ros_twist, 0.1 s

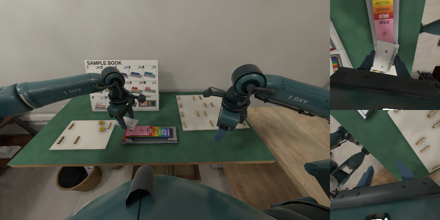R 327 -253 1027, 0 0 -100, 80 -60 0, 66. L 461 102 991, 0 0 -100, -90 44 0, 54. Base. Camera 111 -13 1368, 72 -11 -68, -16 -99 0

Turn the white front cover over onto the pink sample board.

right_twist: {linear: {x: 0.000, y: 0.000, z: 0.000}, angular: {x: 0.00, y: 0.00, z: 0.00}}
right_gripper: {position: 0.066}
left_twist: {linear: {x: -0.020, y: -0.083, z: -0.006}, angular: {x: 0.00, y: 0.01, z: 0.62}}
left_gripper: {position: 0.044}
cmd_vel: {linear: {x: 0.000, y: 0.000}, angular: {z: 0.00}}
